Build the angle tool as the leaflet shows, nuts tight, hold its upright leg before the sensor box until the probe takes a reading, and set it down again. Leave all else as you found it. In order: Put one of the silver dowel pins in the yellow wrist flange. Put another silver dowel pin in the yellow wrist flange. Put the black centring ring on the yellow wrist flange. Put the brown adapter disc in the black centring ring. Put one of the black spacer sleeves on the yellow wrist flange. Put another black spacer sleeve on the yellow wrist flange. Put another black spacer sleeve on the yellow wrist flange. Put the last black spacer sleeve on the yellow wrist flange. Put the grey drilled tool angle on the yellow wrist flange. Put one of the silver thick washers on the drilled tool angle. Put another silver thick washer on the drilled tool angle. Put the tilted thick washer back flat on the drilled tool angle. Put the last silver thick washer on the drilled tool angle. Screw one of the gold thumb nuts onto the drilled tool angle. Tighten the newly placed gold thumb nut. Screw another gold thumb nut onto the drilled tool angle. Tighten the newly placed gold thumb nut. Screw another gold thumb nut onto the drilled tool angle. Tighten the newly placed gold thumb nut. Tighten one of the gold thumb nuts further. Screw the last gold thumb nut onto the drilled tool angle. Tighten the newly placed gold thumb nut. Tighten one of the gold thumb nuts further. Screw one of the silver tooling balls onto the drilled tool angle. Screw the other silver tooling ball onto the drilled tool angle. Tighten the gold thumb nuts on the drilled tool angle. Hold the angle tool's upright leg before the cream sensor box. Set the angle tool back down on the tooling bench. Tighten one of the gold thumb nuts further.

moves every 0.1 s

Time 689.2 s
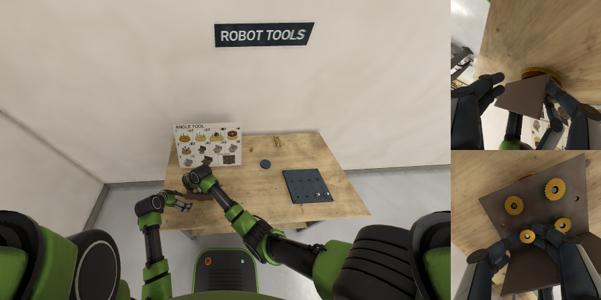C551 R455703338500600500595500470021t500480645i512518647m488519647e530652269 L446700321561577518441529575070t500544645i512458646m488458646e454655217 E500552

Rt500493500i500509499m500507499
Ri500510500m500507500
Rt500495501i500507500
Ri500502500
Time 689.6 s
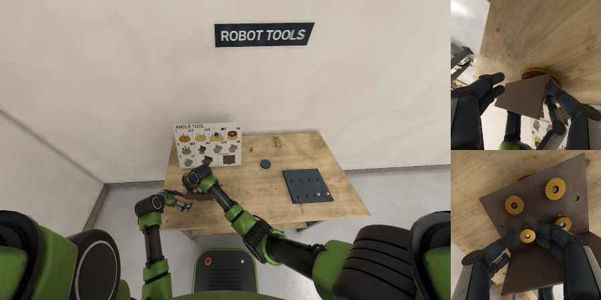C551 R455703338500600500595500470034t500474645i512527647m488525646e531652269 L446701321561577518441529575070t500544645i512458646m488458646e454655217 E500552

hold
R501497499501498500500
R501493499501493500500
R501488499500488500500
R502485499500485500500
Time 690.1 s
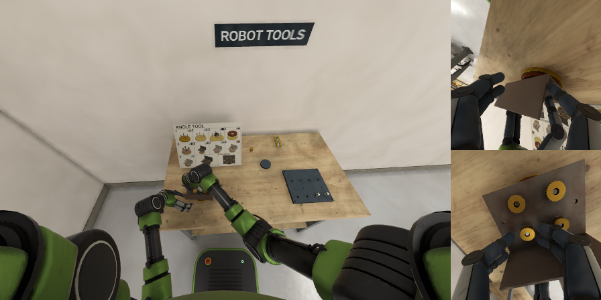C551 R455701338500600500597500477036t500473645i512527647m488526646e530652270 L446701321561577518441529575070t500544645i512458646m488458646e454655217 E500552

R502486500500486500500
hold
hold
R500498499
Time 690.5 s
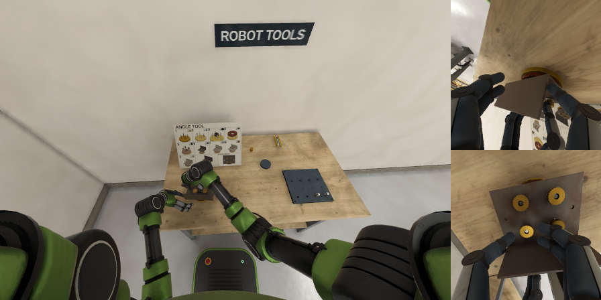C551 R455699338500600500599500487036t500473645i512527647m488526646e530651271 L446701321561577518441529575070t500544645i512458646m488458646e454655217 E500552

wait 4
R501500499
hold
hold
R507499498500498500500t500491500i500508500m500508500
R513499497500496500500t500483500i500516500m500517500
